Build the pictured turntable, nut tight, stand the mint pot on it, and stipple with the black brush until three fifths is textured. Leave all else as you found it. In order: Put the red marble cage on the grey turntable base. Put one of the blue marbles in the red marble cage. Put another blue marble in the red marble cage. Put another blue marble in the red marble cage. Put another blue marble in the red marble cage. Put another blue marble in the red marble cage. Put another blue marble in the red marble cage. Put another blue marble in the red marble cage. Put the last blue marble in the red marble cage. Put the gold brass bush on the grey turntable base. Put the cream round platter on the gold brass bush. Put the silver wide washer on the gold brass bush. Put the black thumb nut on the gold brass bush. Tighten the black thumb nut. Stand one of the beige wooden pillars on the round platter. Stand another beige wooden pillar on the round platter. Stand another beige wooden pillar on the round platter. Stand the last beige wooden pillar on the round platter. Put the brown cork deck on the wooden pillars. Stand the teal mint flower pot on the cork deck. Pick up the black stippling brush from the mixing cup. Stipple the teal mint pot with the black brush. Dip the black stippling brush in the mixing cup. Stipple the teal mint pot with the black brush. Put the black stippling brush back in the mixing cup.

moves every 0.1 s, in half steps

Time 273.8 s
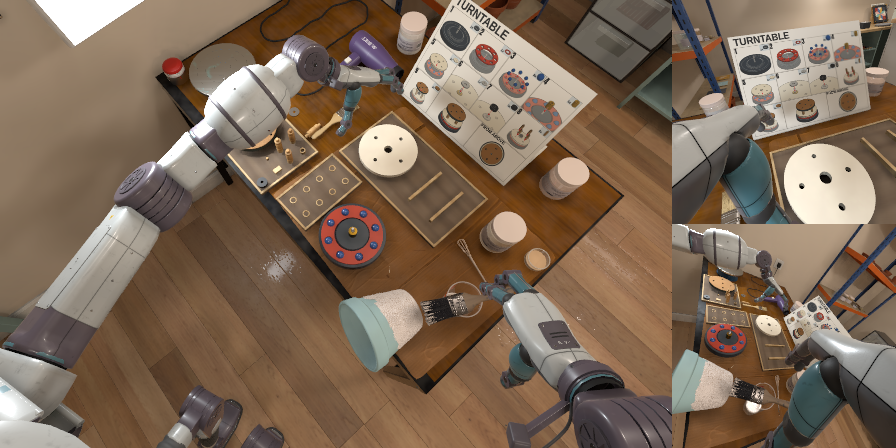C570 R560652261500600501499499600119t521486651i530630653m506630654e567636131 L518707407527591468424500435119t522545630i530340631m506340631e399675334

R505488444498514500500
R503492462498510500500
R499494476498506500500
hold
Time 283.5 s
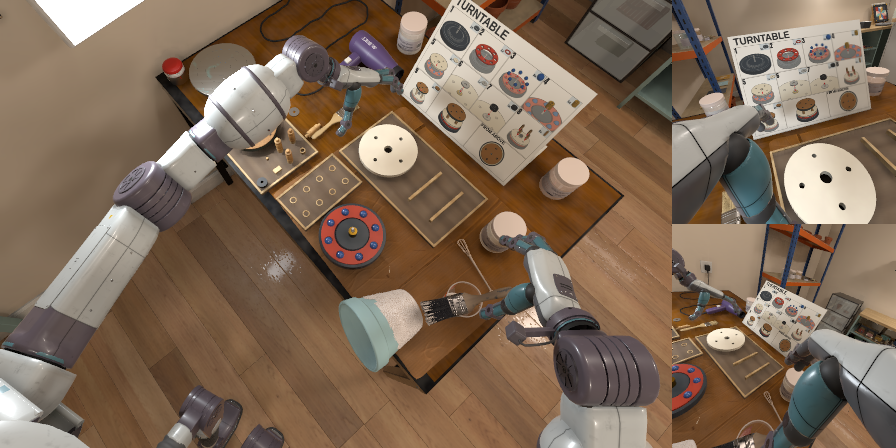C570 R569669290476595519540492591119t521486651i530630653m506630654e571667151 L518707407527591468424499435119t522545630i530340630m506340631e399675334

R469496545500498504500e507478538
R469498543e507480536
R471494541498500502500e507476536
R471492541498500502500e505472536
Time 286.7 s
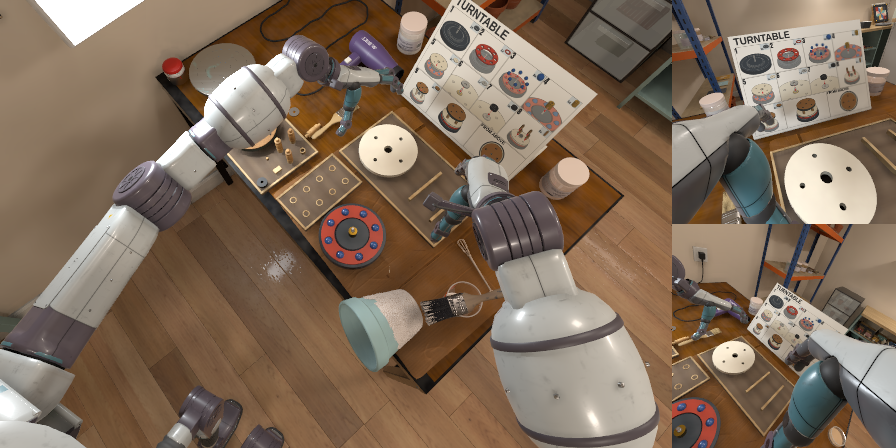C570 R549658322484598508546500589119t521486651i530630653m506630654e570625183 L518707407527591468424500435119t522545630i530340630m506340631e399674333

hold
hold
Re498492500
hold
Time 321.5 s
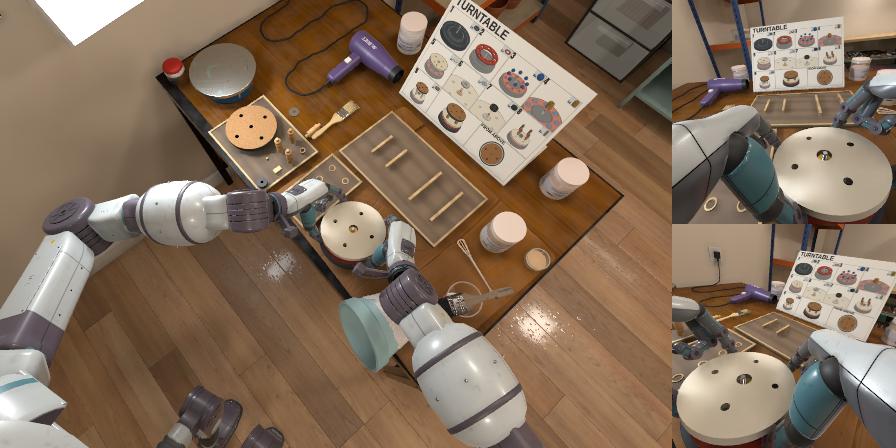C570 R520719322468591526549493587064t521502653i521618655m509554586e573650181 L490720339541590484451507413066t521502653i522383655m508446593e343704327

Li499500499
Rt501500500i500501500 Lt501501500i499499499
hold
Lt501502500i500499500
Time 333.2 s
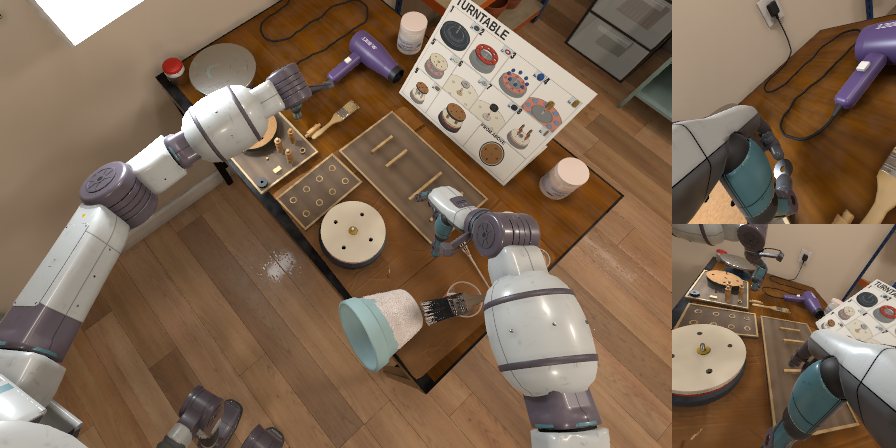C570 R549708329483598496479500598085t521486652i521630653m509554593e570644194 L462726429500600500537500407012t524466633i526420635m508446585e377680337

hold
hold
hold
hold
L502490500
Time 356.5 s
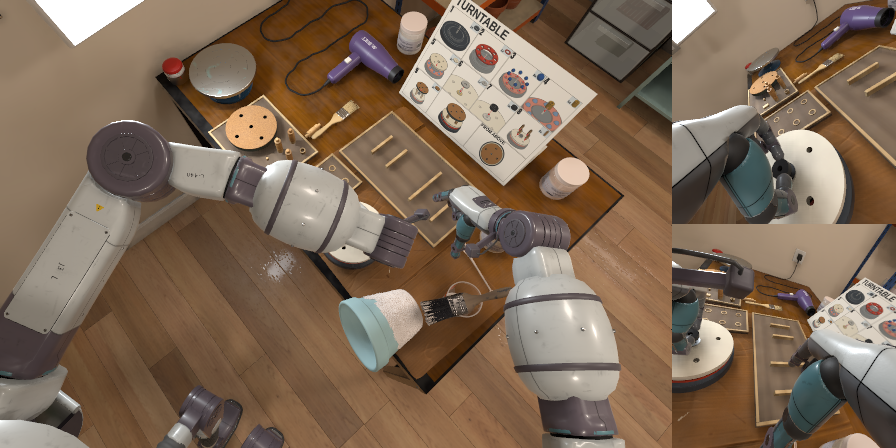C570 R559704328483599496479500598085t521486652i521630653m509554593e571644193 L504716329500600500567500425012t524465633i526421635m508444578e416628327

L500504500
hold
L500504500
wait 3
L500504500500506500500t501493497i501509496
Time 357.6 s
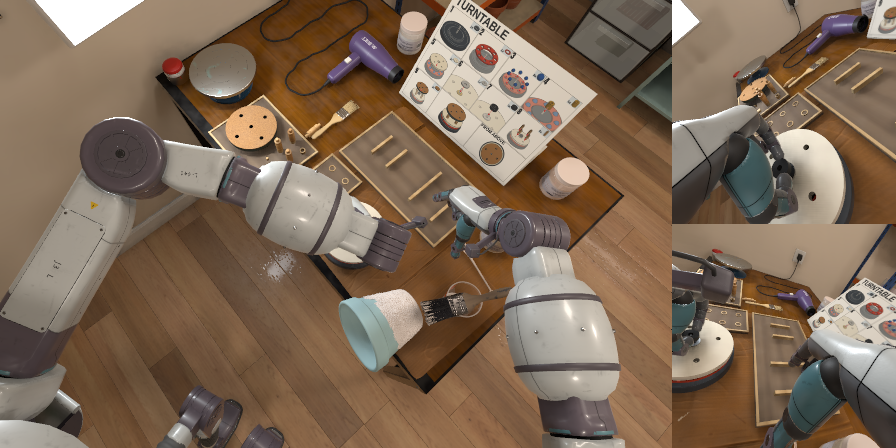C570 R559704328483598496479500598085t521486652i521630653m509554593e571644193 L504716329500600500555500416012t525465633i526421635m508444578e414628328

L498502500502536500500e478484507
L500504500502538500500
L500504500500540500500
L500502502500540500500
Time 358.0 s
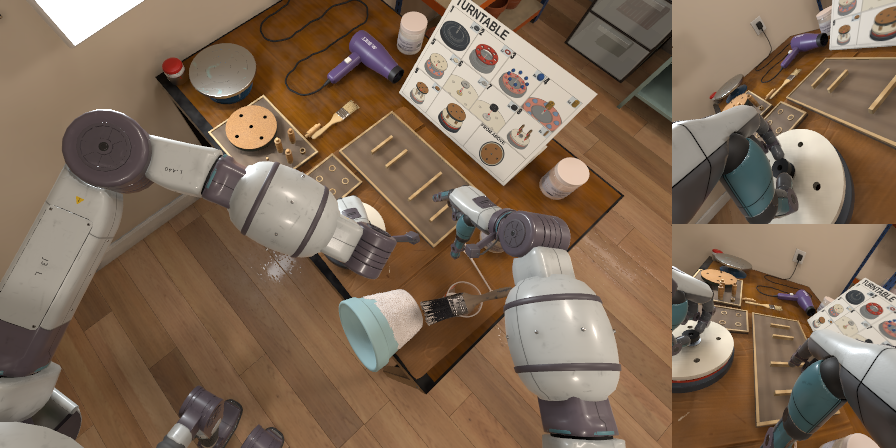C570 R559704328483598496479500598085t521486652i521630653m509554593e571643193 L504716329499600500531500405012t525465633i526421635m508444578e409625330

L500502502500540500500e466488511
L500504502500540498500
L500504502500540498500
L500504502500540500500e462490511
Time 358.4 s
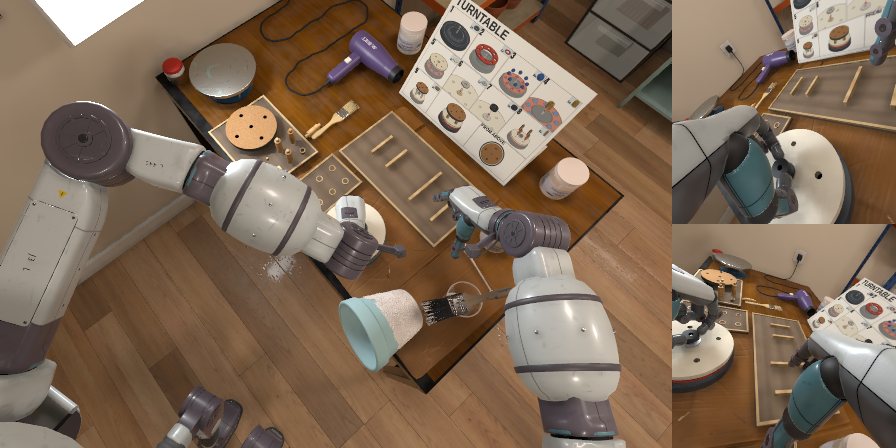C570 R559704328483599496479500598085t521486652i521630653m509554593e571643193 L504716329500600500503500400012t525465633i526421635m508444578e402623332

L500504502500540500500
L500504502498538500500
L500504502498538498500
L500504504500540498500e458496511
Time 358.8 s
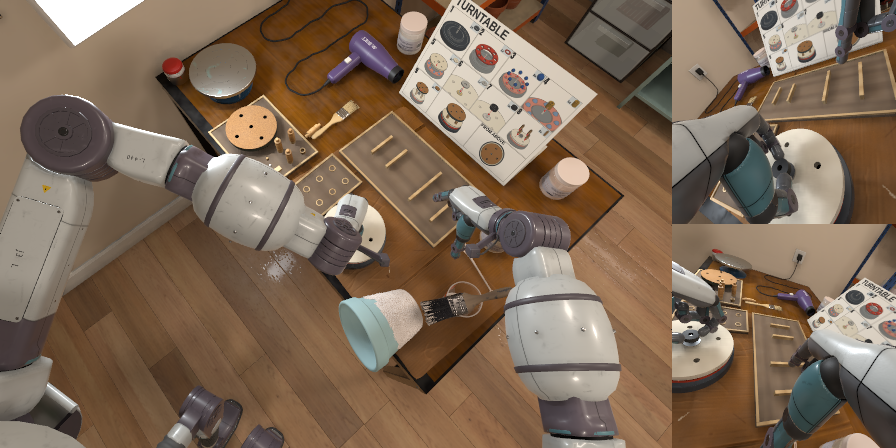C570 R559704328483599496479500598085t521486652i521630653m509554593e571643193 L504716329500600500476500403012t525465633i526421635m508444578e395622334

L502504502500540498500
L502504502500540500500
L502504502500540500500
L502504502498540500500e460502509
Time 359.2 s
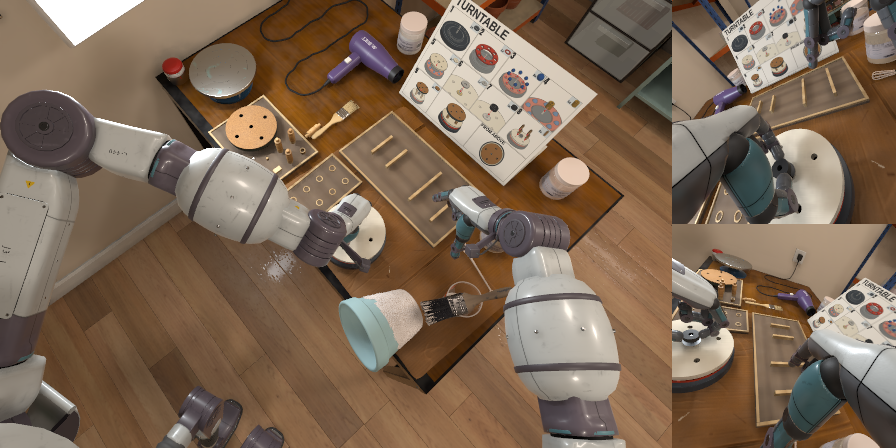C570 R559704328483599496479500598085t521486652i521630653m509554593e571643193 L504716330499600501450500413012t525465633i526421635m508444578e387622336

L502504502498540498500
L502504502500540498500
L502504502500540498500e466502505
L502504504498538500500
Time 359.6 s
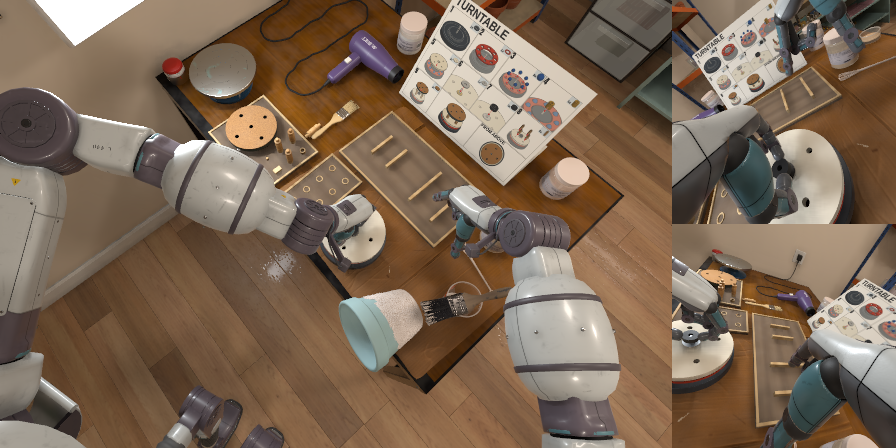C570 R559704328483599496479500598085t521486652i521630653m509554593e571643193 L504716330500600501428500430012t525465633i526421635m508444578e380622337

L502504504498538500500
L504502504500540500500
L502502502500540498500e478500505
L502504502498540498500
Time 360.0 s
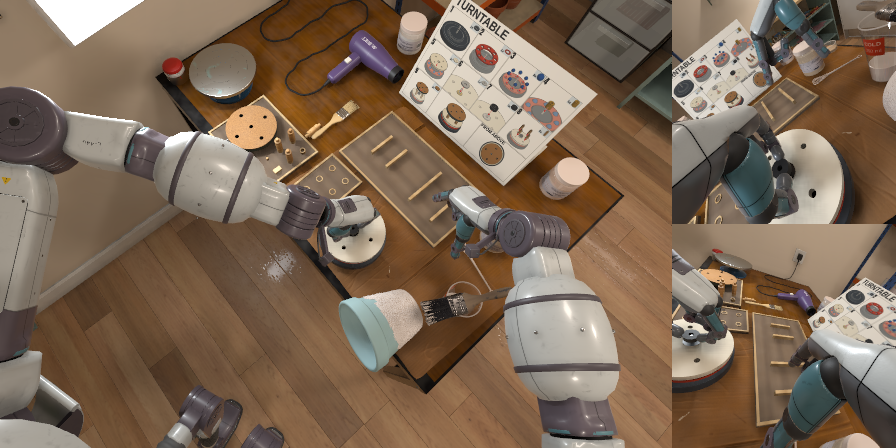C570 R559704328483599496479500598085t521486652i521630653m509554593e571644193 L505716330500600501412500452012t525465633i527422636m508444578e375622338

L504504502498540500500
L502506502498540500500
L502506502498538500500
L502506502498538500500e492506502
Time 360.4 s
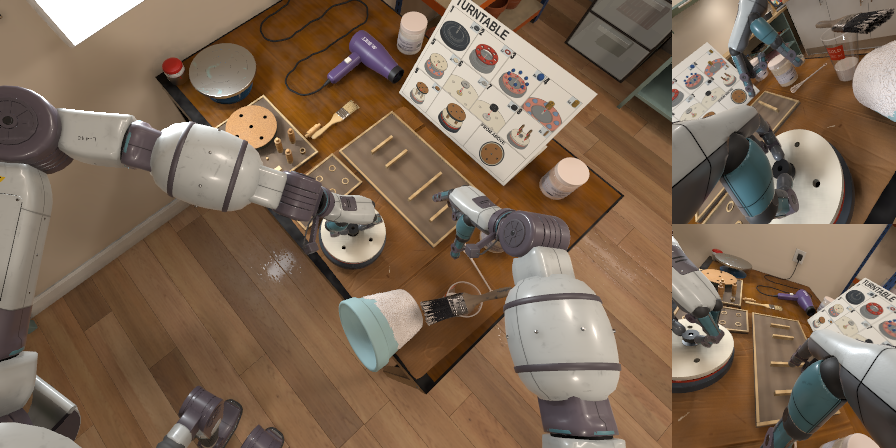C570 R559704328483599496479500598085t521486652i521630653m509554593e571643193 L505716330500600500403500475012t525466633i527422635m508444578e373622338

L502506502500540500500
L504504502500540498500
L502504502498540500500
L504504502498540500500
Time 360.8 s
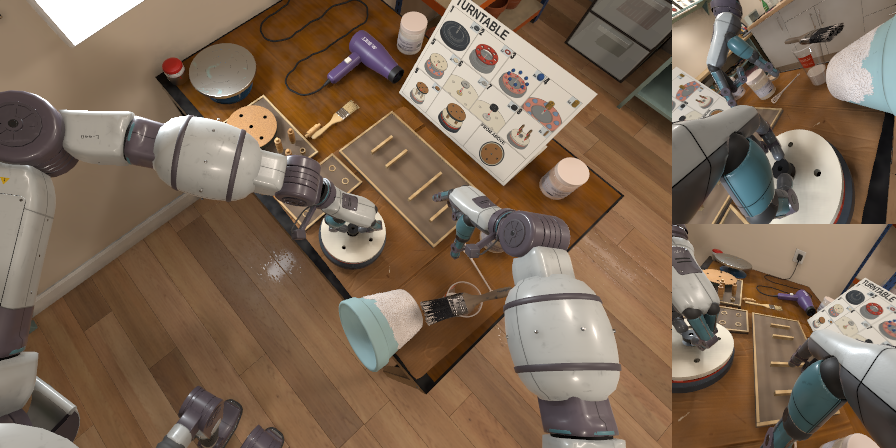C570 R559704328483599496479500598085t521486652i521630653m509554593e571643193 L505716329500600501400500506012t526466633i527422635m508444578e371626339

L504506502498540500500e500548508
L504504500498538500500
L504504500498538500500
L504504500498540500500
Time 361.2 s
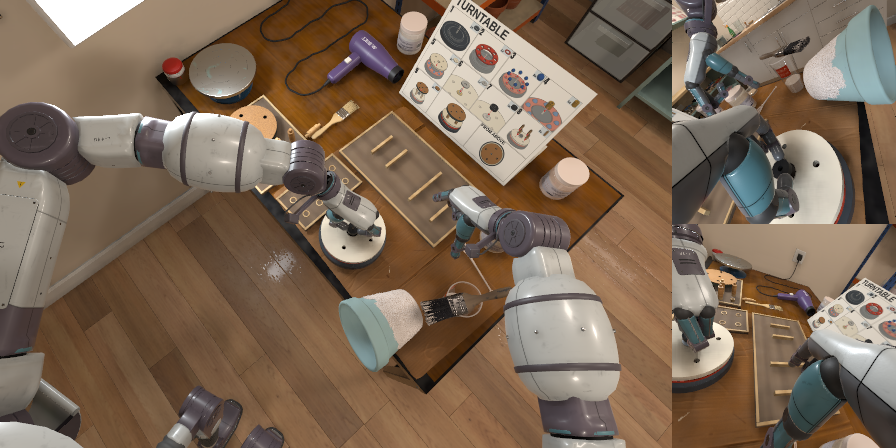C570 R559704328483599496479500598085t521486652i521630653m509554593e571643193 L505716329500600500405500532012t526466633i527422635m508444578e371636341

L504504500498540500500
L504504500498540500500t498491496e522542501
L504504500498538500500
L504504500500524500500
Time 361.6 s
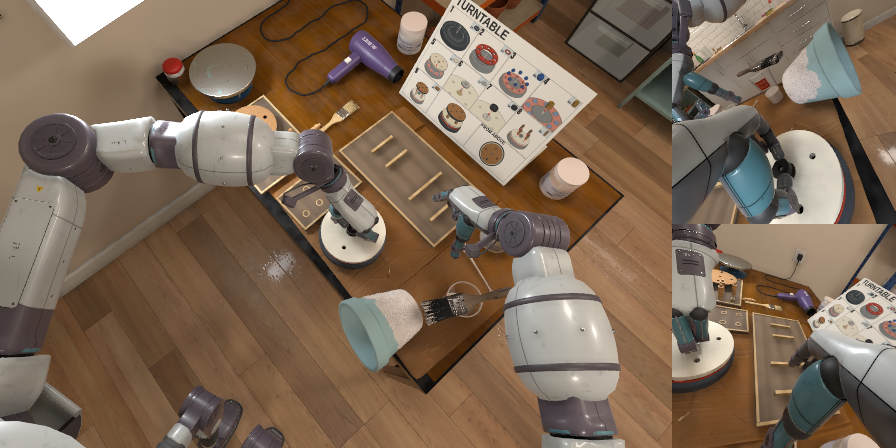C570 R559704328483599496479500598085t521486652i521630653m509554593e571643193 L505716329500600500417500556012t525466633i527422635m508444578e374644341

L504504502500510500500
hold
hold
hold
L504504502498510502500
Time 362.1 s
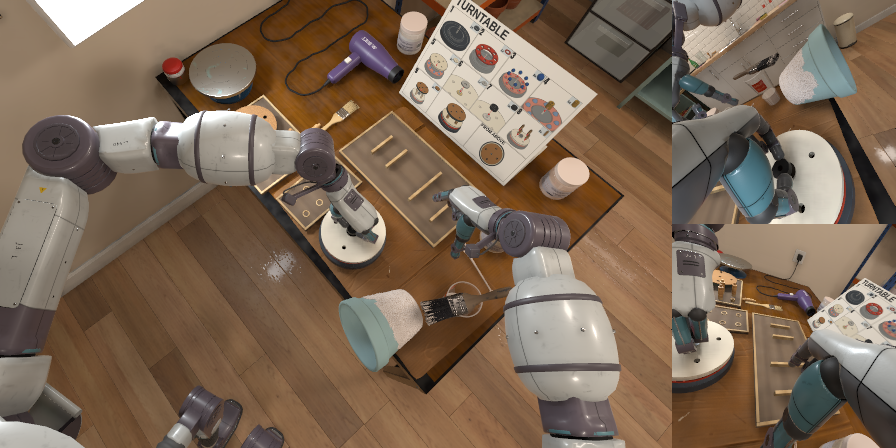C570 R559704328483599496479500598085t521486652i521630653m509554593e571643193 L505716329501600500418500557012t525466633i527422635m508444578e375645341

L504504500500520502500
L504504500500522500500
L504504500500516500500
L504504502498510500500
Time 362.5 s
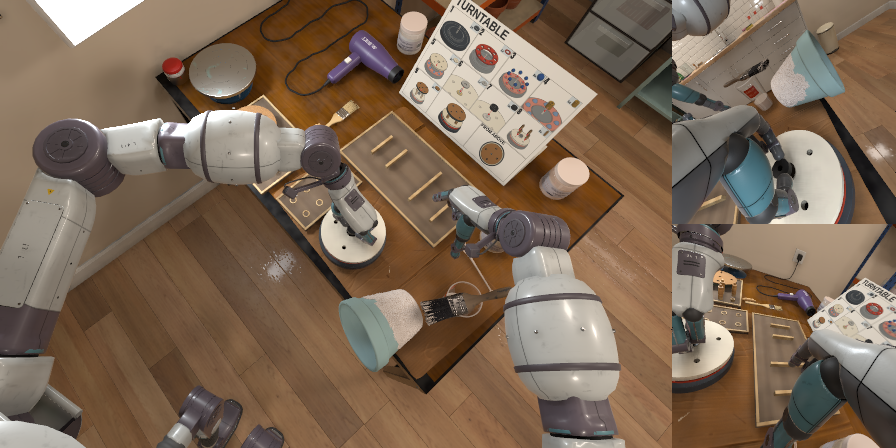C570 R559704328483599496479500598085t521486652i521630653m509554593e571643193 L505716329501600501426500567012t525466633i527422635m508444578e378648341

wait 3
Lt500495498i501505498
Lt499500500i500501500
Lt500501500i500499500
hold
L502504500t500501500i500499500
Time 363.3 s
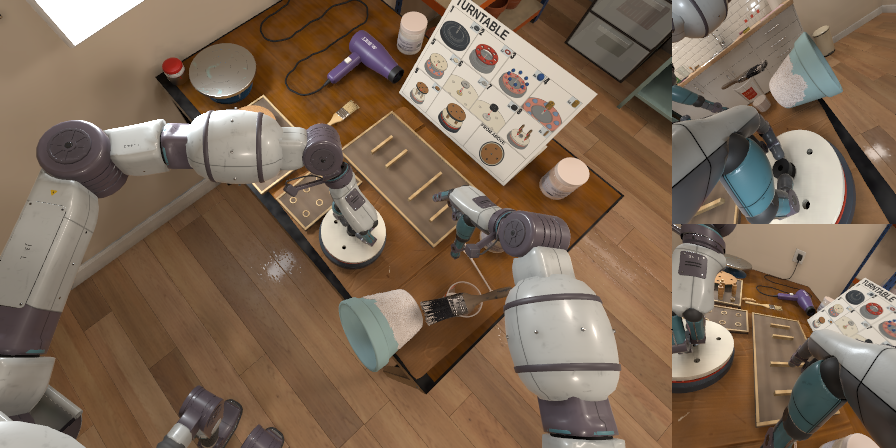C570 R559704328483599496479500598085t521486652i521630653m509554593e571643193 L505717329501600500427500569014t526467633i527420636m508444578e378649341

Lt499502500i500499500
Lt499506500i499494500m500500501
Lt498509501i498489499m500501506
Lt498508500i498492500m500500507
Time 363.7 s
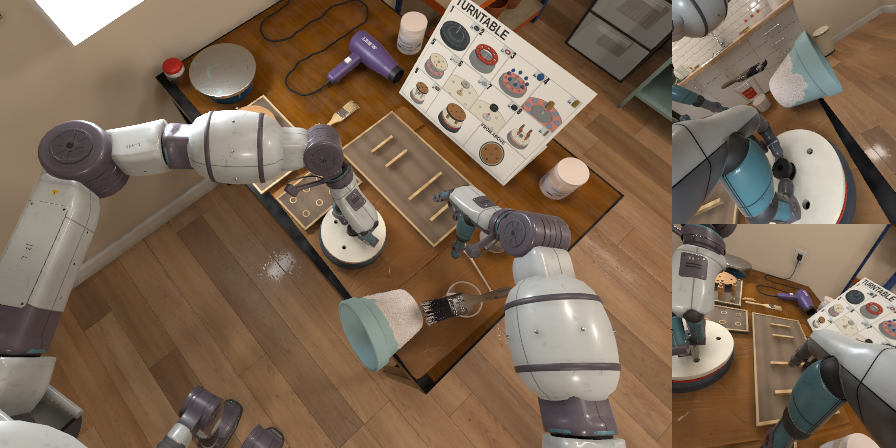C570 R559704328483598496479500598085t521486652i521630653m509554593e571643193 L506717329500600500427500569025t525474634i525413635m508445582e379649341

Lt499502500i499496500m500500507
L500500500500492500500t500497499m500500507e496486500
L500500502500480500500i500501500m500501506
L500498502500464500500m500501505
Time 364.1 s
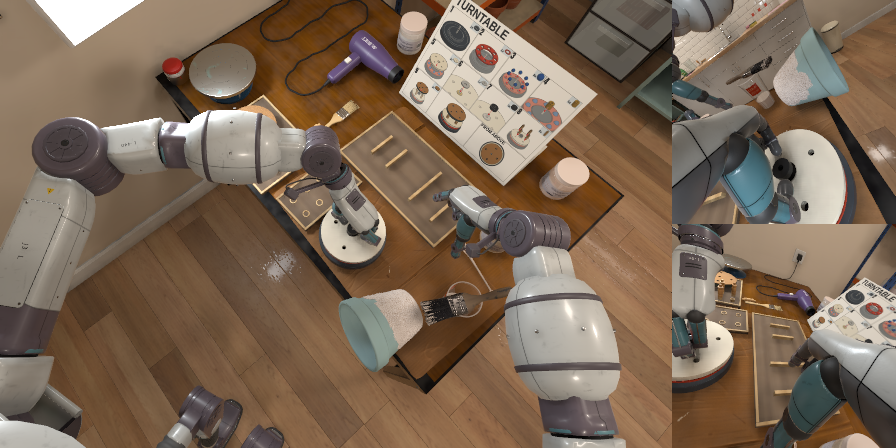C570 R559704328483598496479500598085t521486652i521630653m509554593e571643193 L506717329500600500422500562024t524473633i525411635m508445590e378647341

L498500502500448500500m500501503
L498500502500438500500e466442501
L498498500500436500500m500500501
L498498500500438498500e488412490
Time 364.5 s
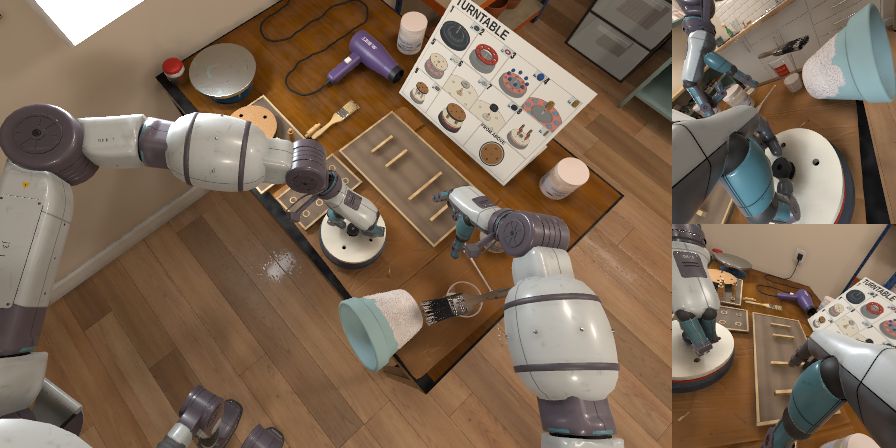C570 R559705328483598496479500598085t521486652i521630653m509554593e571644193 L505717330499600499403499525023t524472633i525412635m508446592e372637341

L500496500502442498500
L498498500502446498500
L498504498500448500500e510448488
L498502500500446500500
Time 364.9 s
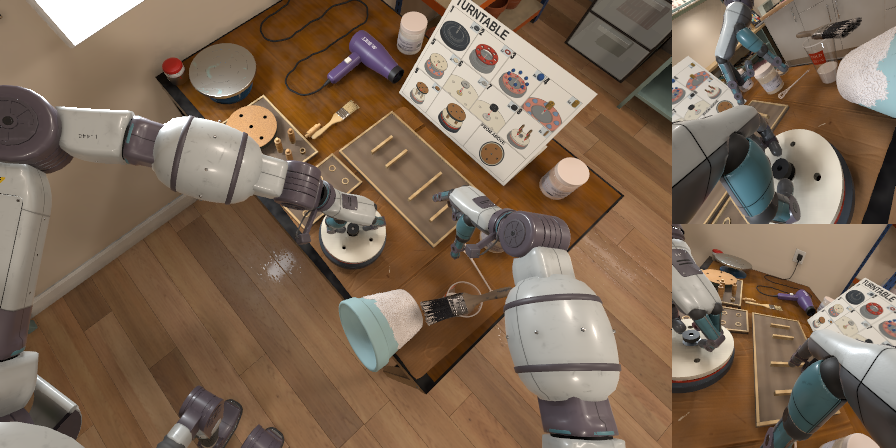C570 R559704328483598496479500598085t521486652i521630653m509554593e571643193 L505717330500600499400500491023t524472633i525412635m508446593e373621338

L498502500502442500500
L500496502502440500500
L500496500502434500500
L500498500502424502500
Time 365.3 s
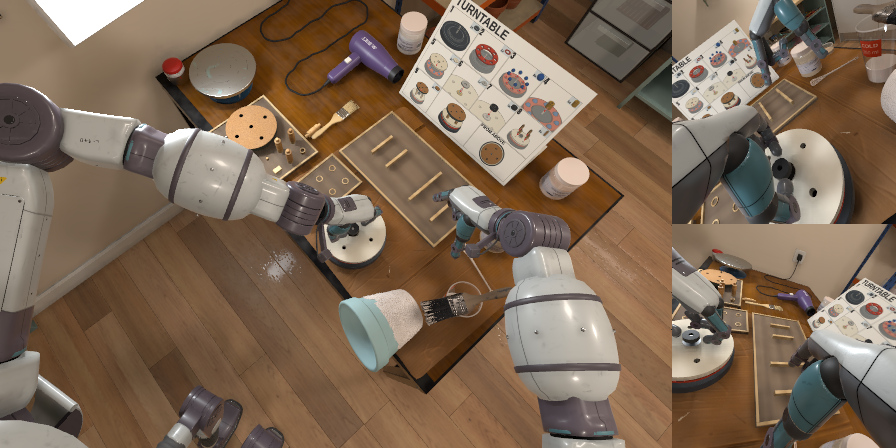C570 R559704328483599496479500598085t521486652i521630653m509554593e571644193 L505717330500600499416500446023t524472633i525412635m508446593e376619337

L500502500502418502500e554498493
L500502500502416502500
L500500500504416502500e580492482
L498502498502416502500
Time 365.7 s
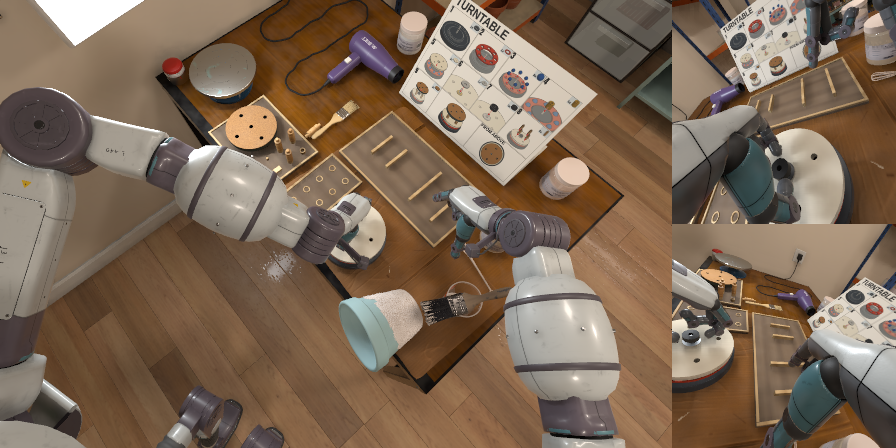C570 R559704328483598496479500598085t521486652i521630653m509554593e571643193 L504717330501600499460499409023t524472633i525412635m508446593e387619335

L498498498502416502500e587498476
L498498496502414504500
L500498496502414504500e589508472
L500502496500416504500
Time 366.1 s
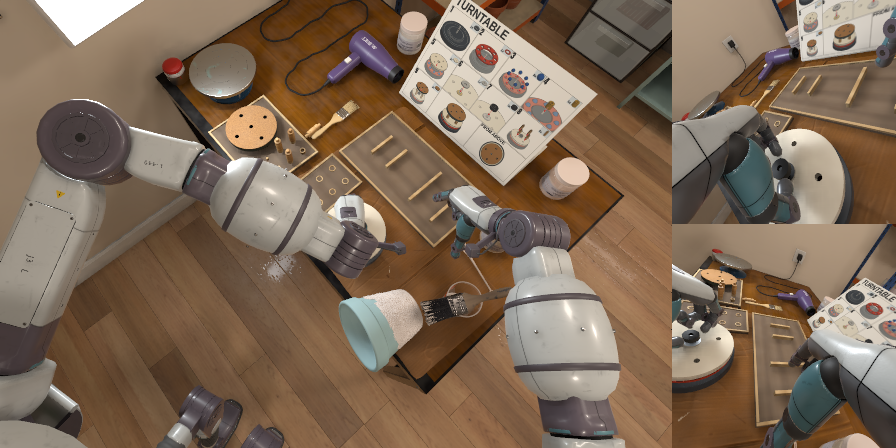C570 R559704328483598496479500598085t521486652i521630653m509554593e571644193 L504717330502600500518499402023t524472633i525412635m508446593e402620331

L500502498500420504500e571520476
L500500498500428504500
L500500496500440504500
L498504494500454504500
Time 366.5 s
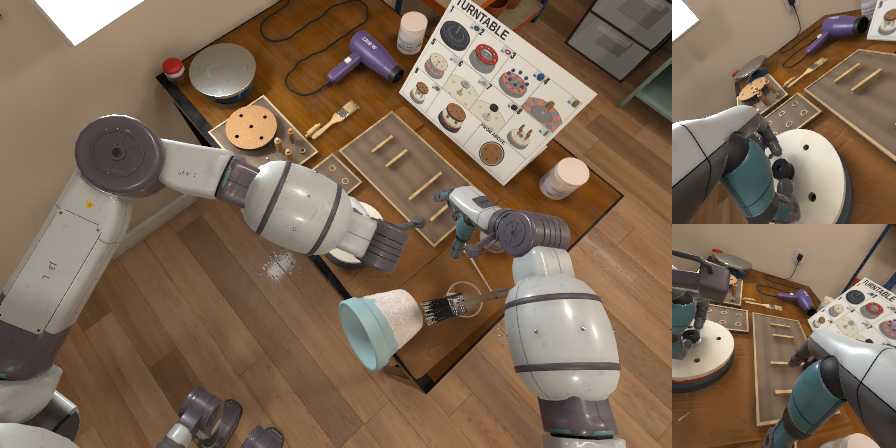C570 R559704328483598496479500598085t521486652i521630653m509554593e571643193 L504717329501600500557499418023t524472633i525412635m508446593e414625328

L500500496500472504500
hold
L500500500
hold
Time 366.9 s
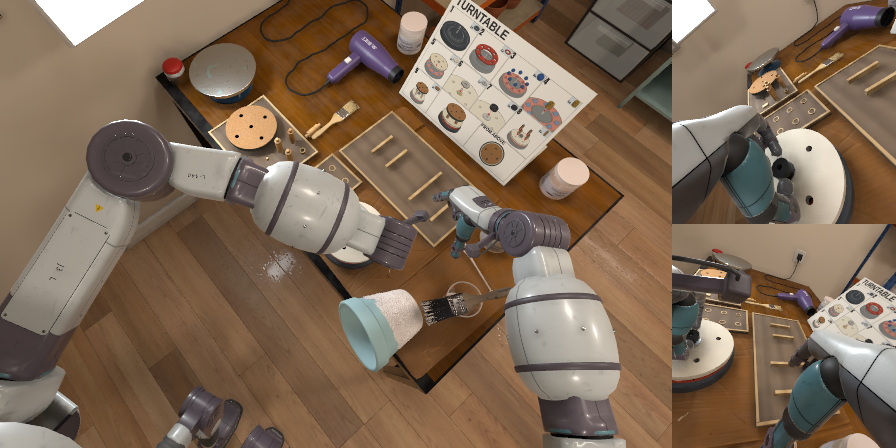C570 R559704328483599496479500598085t521486652i521630653m509554593e571643193 L504717329500600500567500426023t524472633i525412635m508446593e417627327

hold
L500498500
Lt500499501i500502500
Lt500495500i501505500
Li501505500
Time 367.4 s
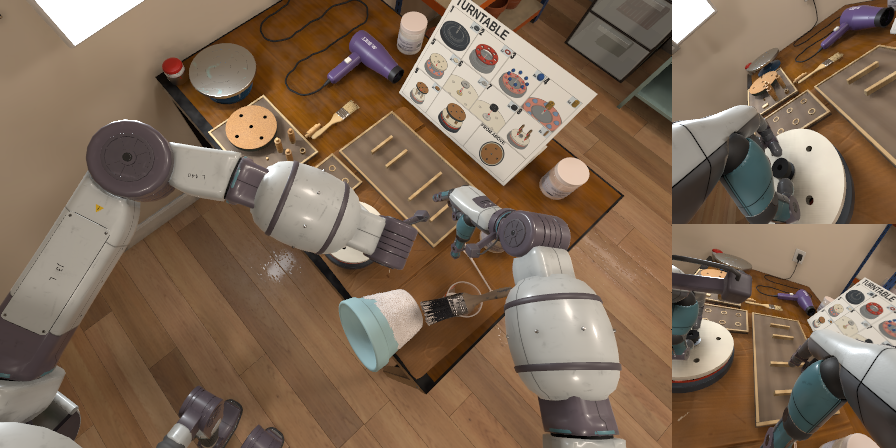C570 R559704328483598496479500598085t521486652i521630653m509554593e571643193 L504717329500600500567500425021t524471633i525413635m508446593e417627326

Li501505500
Lt500498500i501505500
Li500505500
Lt500503500i500505500
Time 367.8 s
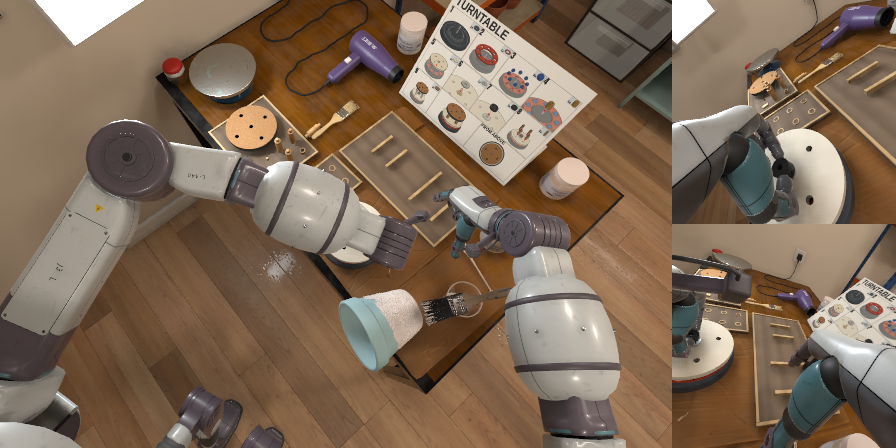C570 R559704328483598496479500598085t521486652i521630653m509554593e571643193 L504717329500600500567500425014t524467633i526420636m508446593e417627326

Lt500500499i500501499
Lt500496499i501504498m500500497
Lt500491498i501507496m500501496
Li502509496
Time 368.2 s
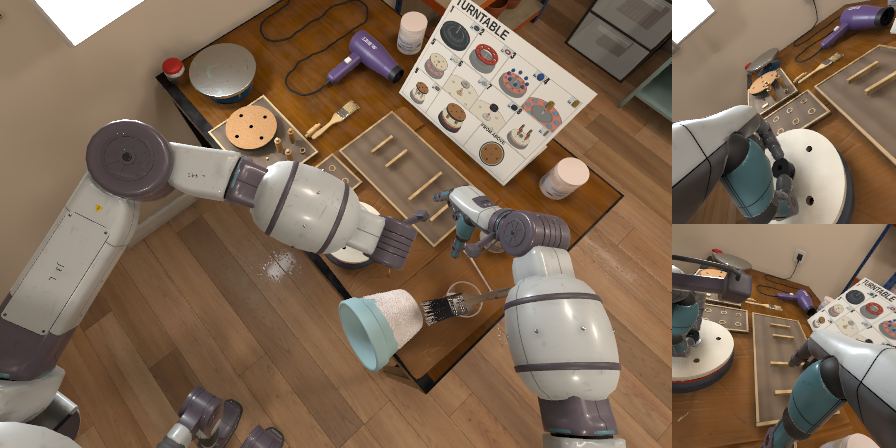C570 R559704328483598496479500598085t521486652i521630653m509554593e571643193 L504717329500600500567500425012t524466633i526421635m508446590e417627326

Lt501491497i502510496m500500496
L500502500500502500500m500500496
L500504500500510500500m500500496
L500504502500522500500m500500496
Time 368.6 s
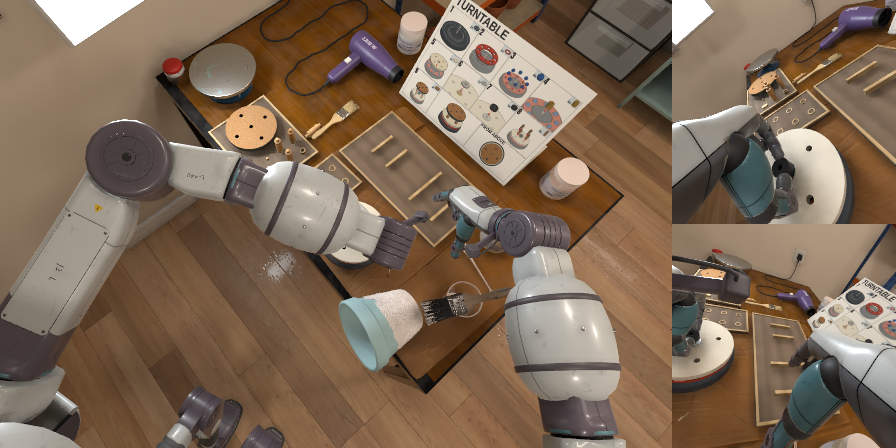C570 R559704328483599496479500598085t521486652i521630653m509554593e571643193 L504717329500600500565500424011t525465633i527421635m509446586e416627327

L500502502500538500500m500500496
L500502504498552500500e464480513
L500502504498562498500m500500496
L500502504500568498500e446476517
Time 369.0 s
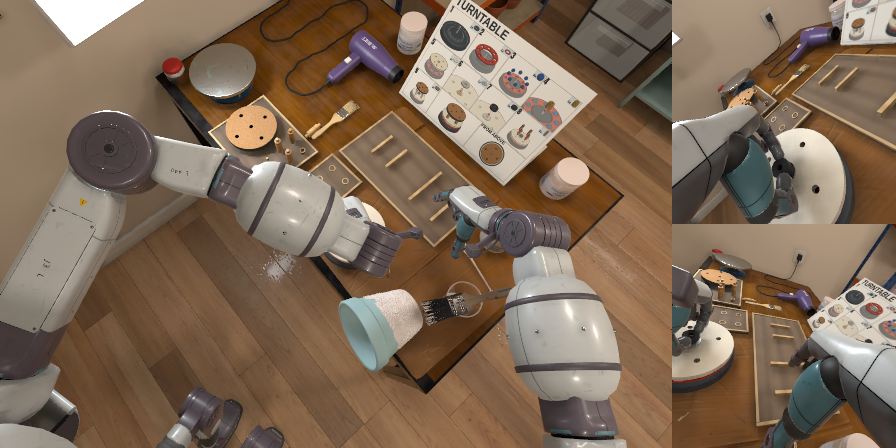C570 R559704328483598496479500598085t521486652i521630653m509554593e570642193 L504717329499600500542500409011t525465633i527421635m509446582e410623329

L500504504500570498500
L502502504500570500500i501511496m500498499
L502502504498570498500e434490520
L502502504498570498500
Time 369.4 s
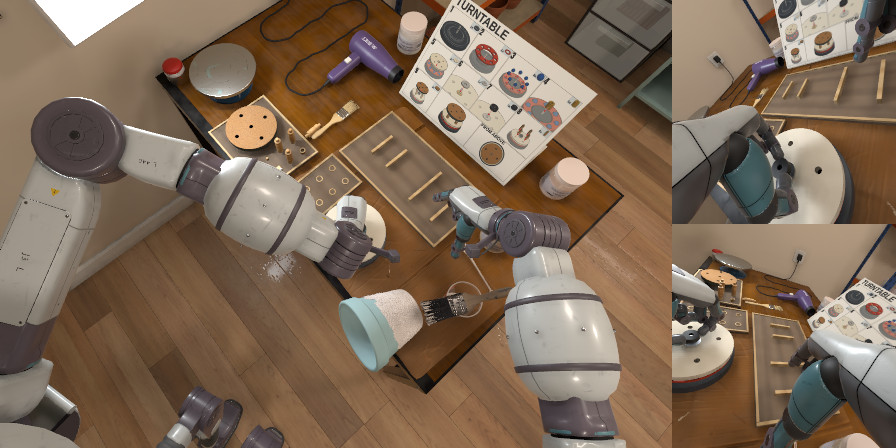C570 R559704328483599496479500598085t521486652i521630653m509554593e571643193 L504717330499600501489500401012t525465633i526421635m509444579e399620332

L502502504498572498500e426496520
L502504504498572498500
L502504504498570498500e430502516
L502504504498570498500
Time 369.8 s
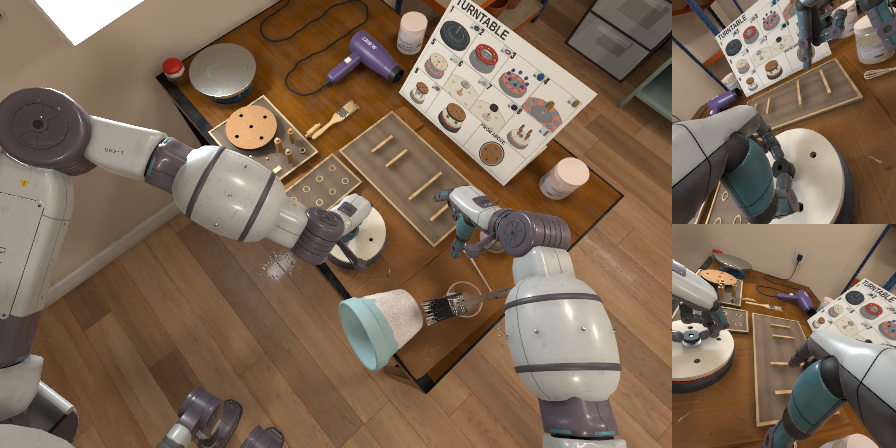C570 R559704328483599496479500598085t521486652i521630653m509554593e571643193 L504717330499600501443500418012t525465633i526421636m509444579e385619336

L504504504498572500500e444504509
L504502504498572500500
L502504502498570498500e462500505
L502504502496568498500
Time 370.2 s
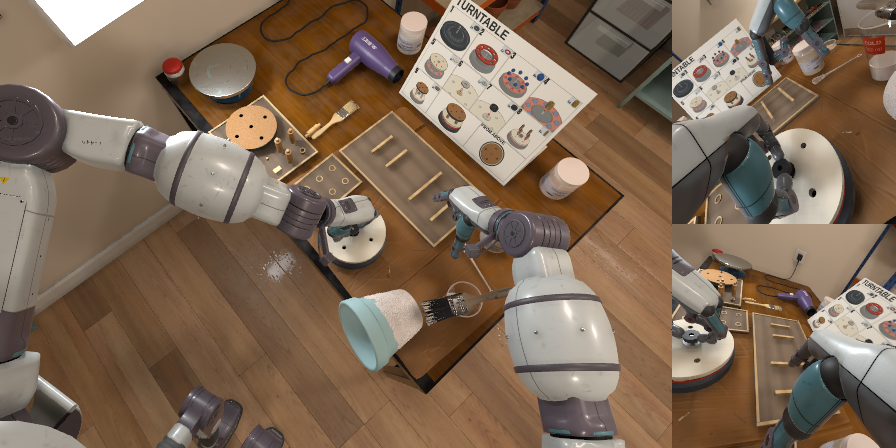C570 R559704328483599496479500598085t521486652i521630653m509554593e571643193 L505717330499600501411500455012t525465633i526421636m509444579e376620337

L502504502498564500500e490482496
L504504502498558500500
L506504502498554500500
Re500500500 L504502502498552498500e476584521
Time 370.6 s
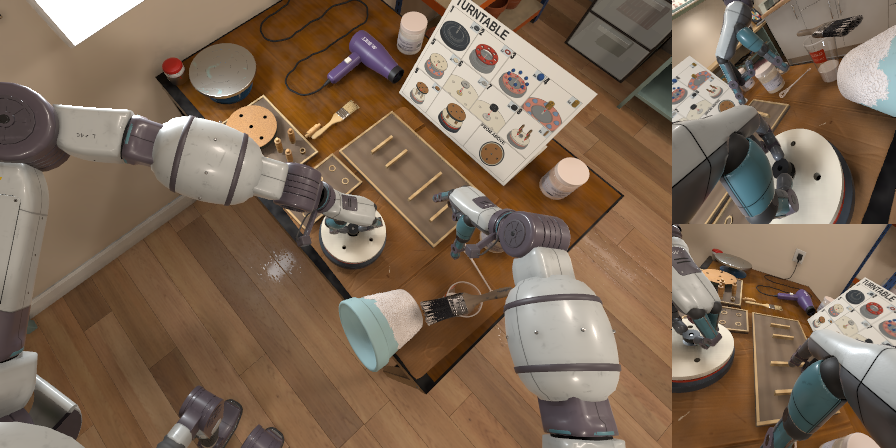C570 R559704328483599496479500598085t521486652i521630653m509554593e571643193 L505717330499600501400500490012t525465633i526422636m509444579e373620338

L504504502498554498500e477622525
L504504502498558500500e488632518
L504504500498564502500
L504504500498566502500
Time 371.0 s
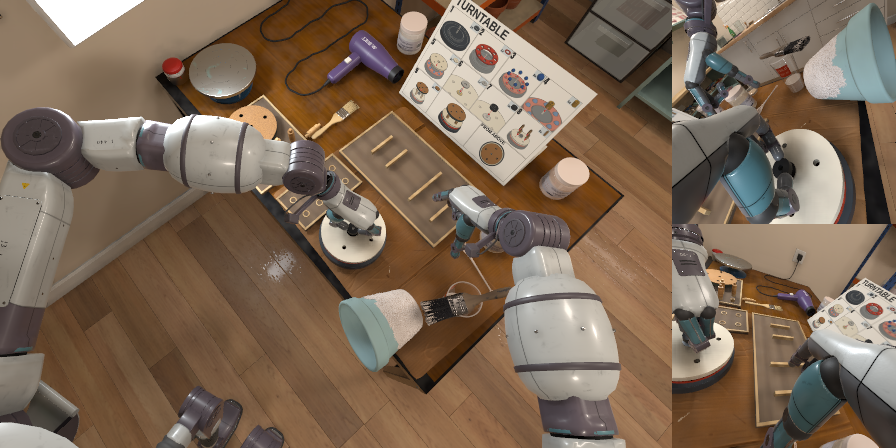C570 R559704328483599496479500598085t521486652i521630653m509554593e571643193 L505717330500600501406500534012t526466633i526422636m509444579e371642341

L502504498498562500500
L502504500498550500500
L502504500498538502500t498492497i502509496
L502504500498524502500t499497499i501504498
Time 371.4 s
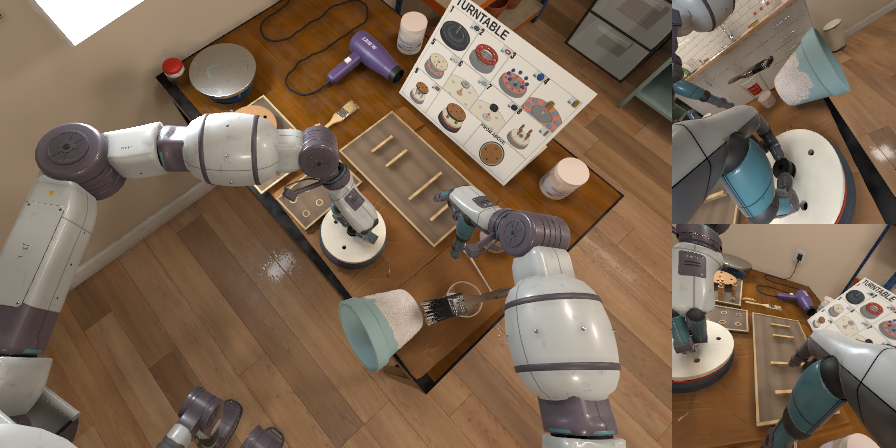C570 R559704328483599496479500598085t521486652i521630653m509554593e571643193 L505717330501600500422501563012t526465633i526422636m509444579e377651341

Lt500501500i500501500
Li499500500
Lt500501500i500499500
Lt500501500i500499500
Lt500502500i500498500
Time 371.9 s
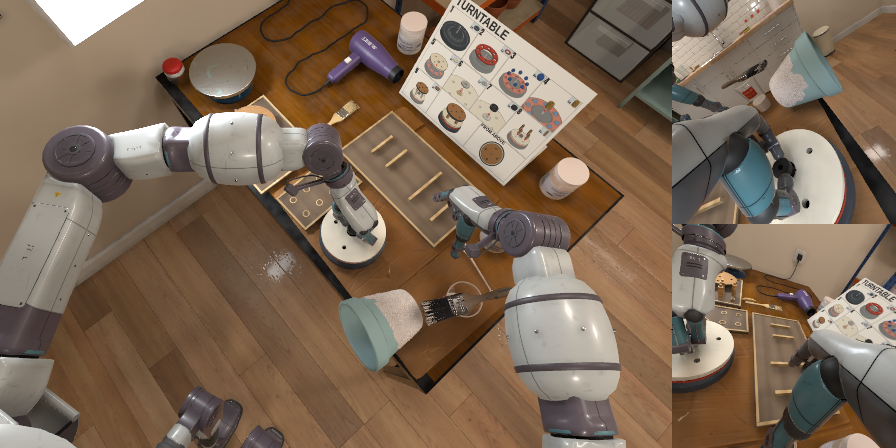C570 R559704328483599496479500598085t521486652i521630653m509554593e571643193 L505717329500600500427501569014t526467633i526420636m509444579e378653340

Lt499506500i499493499m500501502
Lt499510502i499490499m500501507
Lt498507500i499493499m500502509
Lt499501500m500501509
